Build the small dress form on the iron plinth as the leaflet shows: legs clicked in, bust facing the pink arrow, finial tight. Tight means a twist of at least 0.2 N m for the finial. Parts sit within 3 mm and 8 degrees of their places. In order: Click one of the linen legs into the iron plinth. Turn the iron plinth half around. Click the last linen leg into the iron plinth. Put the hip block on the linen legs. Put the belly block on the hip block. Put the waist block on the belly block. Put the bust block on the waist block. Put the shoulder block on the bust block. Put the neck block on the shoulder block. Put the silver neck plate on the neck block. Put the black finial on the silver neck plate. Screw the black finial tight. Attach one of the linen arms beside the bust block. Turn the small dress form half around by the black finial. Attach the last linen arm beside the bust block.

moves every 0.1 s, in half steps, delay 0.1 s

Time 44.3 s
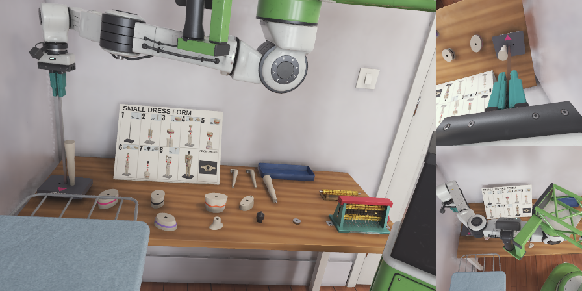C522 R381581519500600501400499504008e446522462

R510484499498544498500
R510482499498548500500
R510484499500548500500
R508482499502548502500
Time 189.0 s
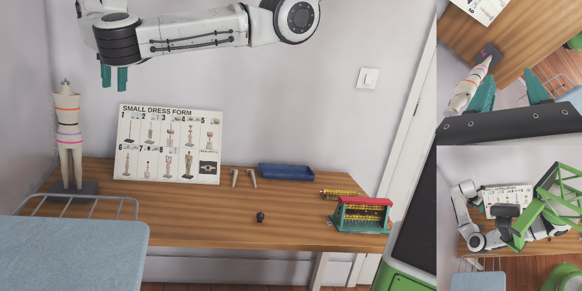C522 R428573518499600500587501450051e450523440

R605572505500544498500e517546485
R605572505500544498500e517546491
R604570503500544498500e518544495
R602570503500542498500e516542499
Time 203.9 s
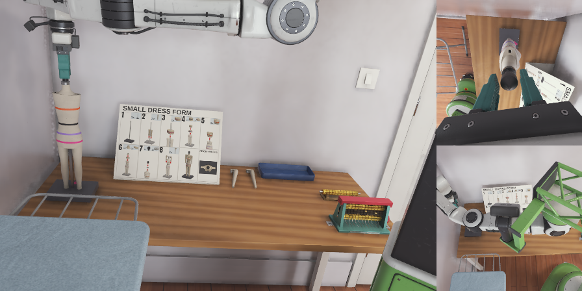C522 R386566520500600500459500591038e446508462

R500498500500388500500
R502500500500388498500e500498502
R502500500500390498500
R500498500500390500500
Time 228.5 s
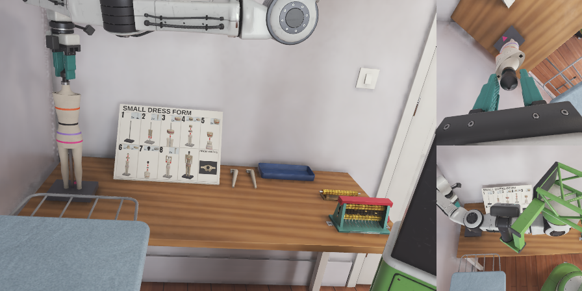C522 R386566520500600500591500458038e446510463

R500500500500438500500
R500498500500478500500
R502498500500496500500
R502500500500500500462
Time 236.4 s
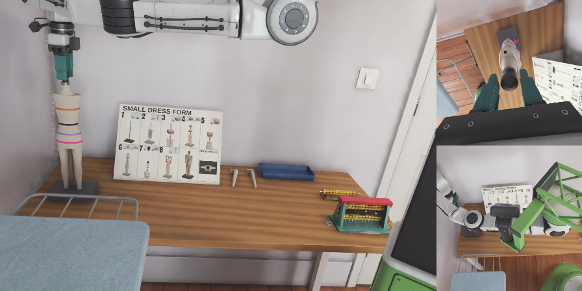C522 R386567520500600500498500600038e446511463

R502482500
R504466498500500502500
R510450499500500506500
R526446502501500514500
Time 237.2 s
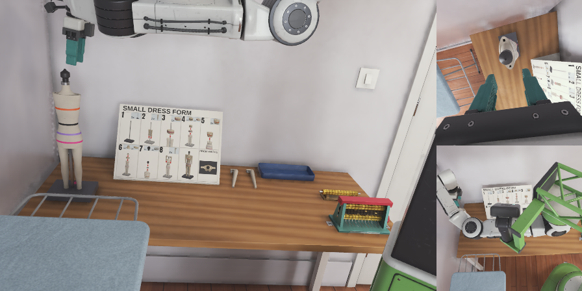C522 R396554520484599500498500600046e447510451

R579484507500500534500e508516463
R561486506500500526500e505520486
R536492504499498516500
R516496501
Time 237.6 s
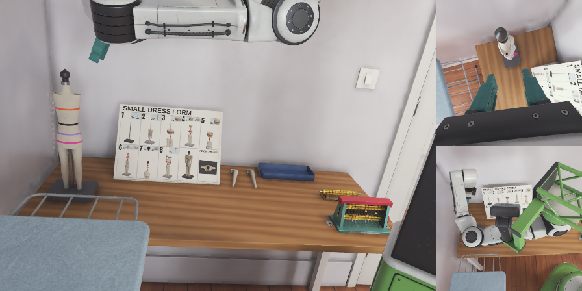C522 R410550522462593500499500600046e448513442

hold
hold
R500500500
hold
Re502522502
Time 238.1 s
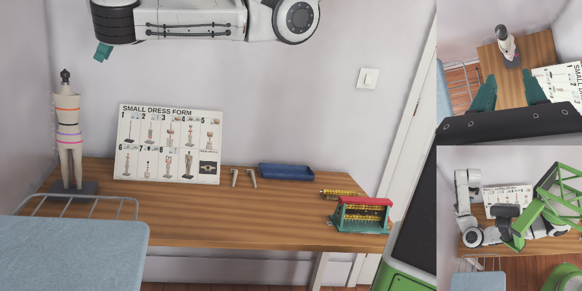C522 R413550522458591499498500600046e448513442

hold
hold
hold
hold
B497504500
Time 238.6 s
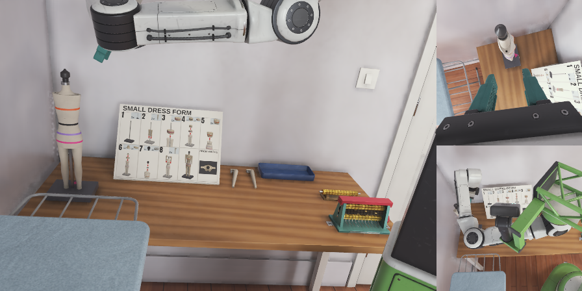C522 R413550522458591499498500600046e448516443

B491512500
B484520500
B480525500
B480527500
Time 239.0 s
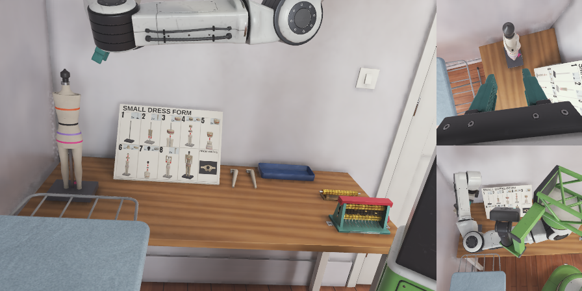C522 R414550515458591499498500600046e449516436

B481525500
B485519500
B492510500
hold
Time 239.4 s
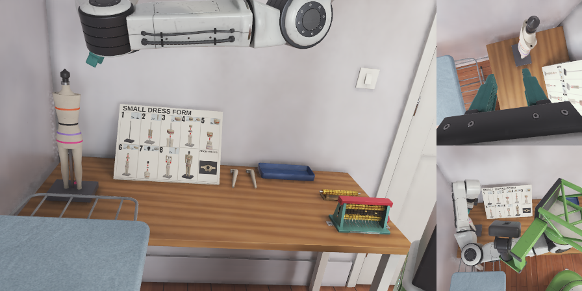C522 R415550502458591499498500600046e450516423

hold
hold
hold
hold
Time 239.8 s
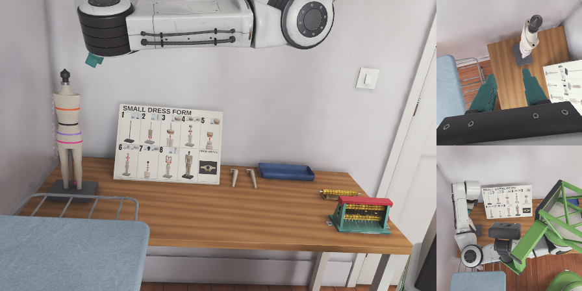C522 R415550501458591499498500600046e450516422

hold
R500504500
R500516500e500518500
R500532500e500534500
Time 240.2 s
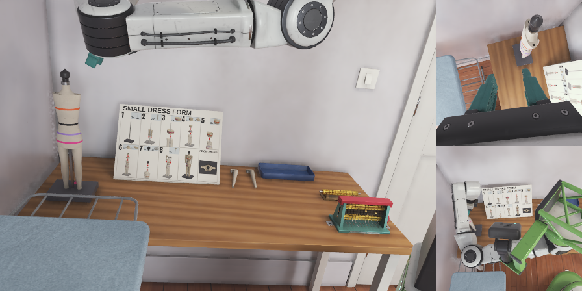C522 R415550501458591499498500600046e450516422

R502544500e500544500
R502552500e502548498
R500544500e500540498
R500538500e500538500
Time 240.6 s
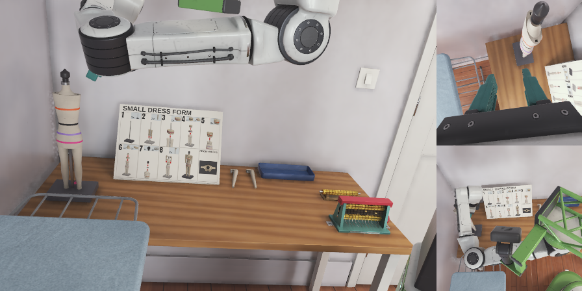C522 R415561502458591499498500600046e450525422

R500538500e500540500
R500538500e500540500
R502538500e500540500
R502538500e500538500
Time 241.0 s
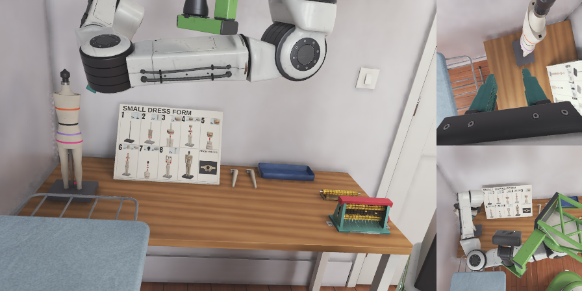C522 R415569502458591499498500600046e450533422

R500536500e500536500
R500532500e500536500
R500524500e498530500
Re498516500
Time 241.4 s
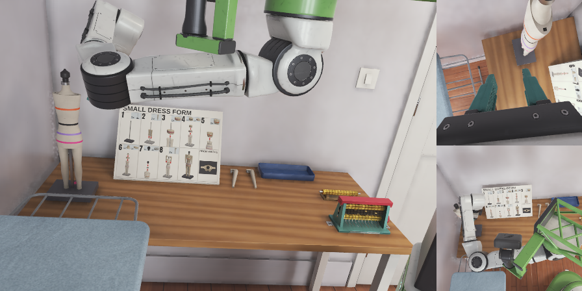C522 R415576502458591499498500600046e450541422

hold
R500498500
hold
hold
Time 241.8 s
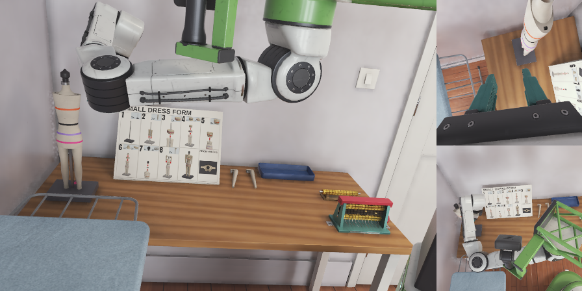C522 R415577502458591499498500600046e450543422

hold
R500504504500500502500
R501512514503500508500
R502524528503500516500e499502510
R505536542506500524500e497498518
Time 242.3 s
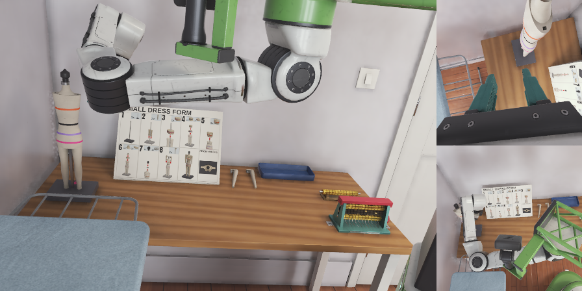C522 R415578503456590500498499600046e450544423

R512544557510502529500e496496524
R523554571516508533500e496500526
R535560582522514535500e496504530
R556566589528522532500e496504534
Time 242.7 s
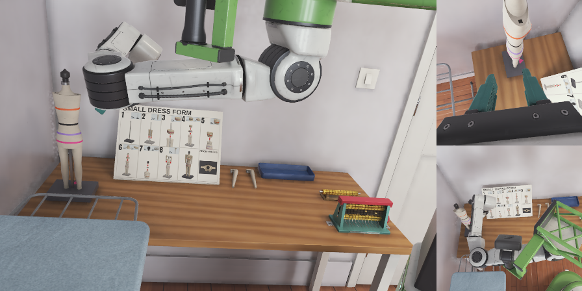C522 R417588515438579507501492600046e449543428

R580570591534530524500e498506534
R606572587537538516500e498506532
R629574578536546506500e500506534
R648574561534550494500e500504530
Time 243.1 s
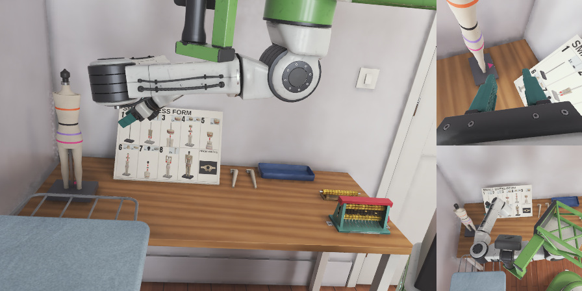C522 R433603534430561537524471593046e448545436

R659570540529550484500e500502526
R659566518525546476500e502502528
R650558500518542473500e501502522
R633546487510538473500e501498520
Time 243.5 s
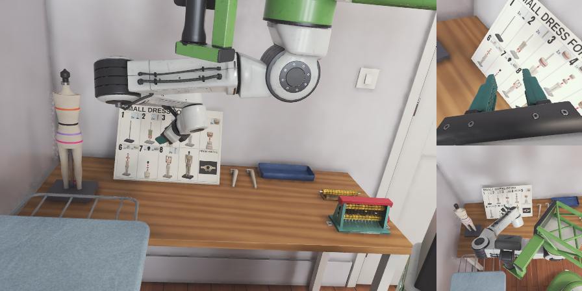C522 R465618543454554571549449571046e448546442

R609534481507530478500e499496516
R577522481503520482500e501498510
R543512487501512488500e500496506
R518504495e500498502
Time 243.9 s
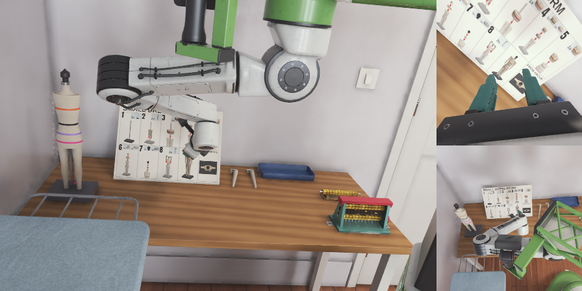C522 R489626540480555581553437556046e449546445

hold
hold
hold
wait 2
R502500504500502500500
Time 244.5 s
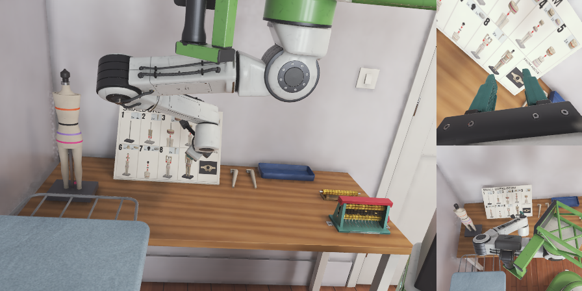C522 R491627539483555582553435555046e449546446

R507500512502504498500
R516500523504508496500e501502514
R526498536508512493500e502500528
R535498548509518491500e504500538
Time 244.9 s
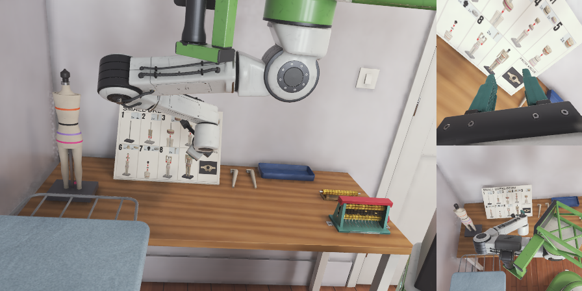C522 R493627543488554583554433551046e449546447

R546500553509522487500e507500546
R556500559509526485500e509502552
R566500564507530486500e512502557
R578502565505536484500e516506563
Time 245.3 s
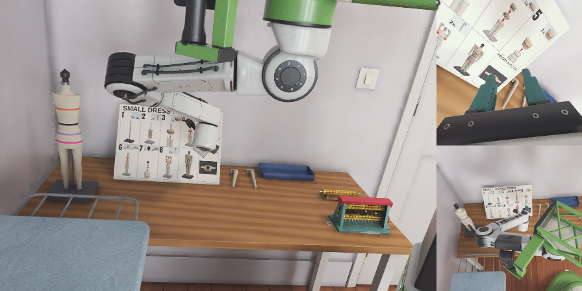C522 R504627555507548587555425537046e450546457

R588504560503540484500e518500569
R596508554501544484500e525500577
R601512548495548484500e531504578
R605518537489550487500e535502580
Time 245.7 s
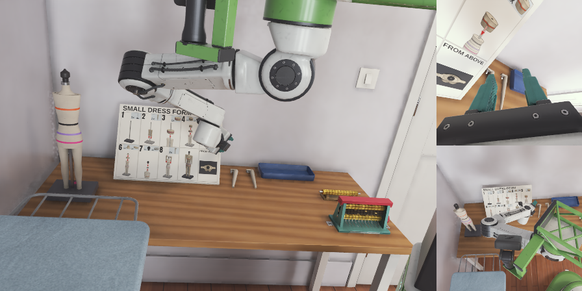C522 R520628566535544583554419521046e454546472

R604524525485552491500e543504583
R601530514480552495500
R592536502474552502500
R582540495470550508500e561500582
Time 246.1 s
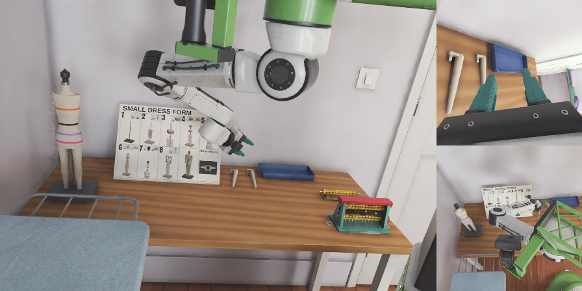C522 R545634572568550554554417509046e463548490

R567542490467548514500e565502576
R553546485465544520500e569502572
R539544483466538528500e570500566
R527540484466534532500e574500561
